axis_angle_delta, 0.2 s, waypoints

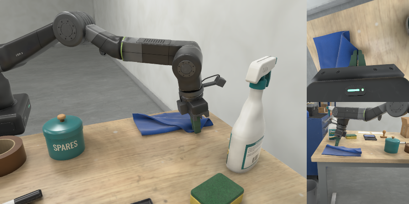R 717 -478 896, 24 5 -97, -12 -99 -9, 3. Camera 367 -997 1251, 33 86 -40, 93 -36 0

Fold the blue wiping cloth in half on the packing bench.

position: 0.2 0.4 1.1; rotation: -0.43 0.25 -0.87 4.9; gripper: 0.0
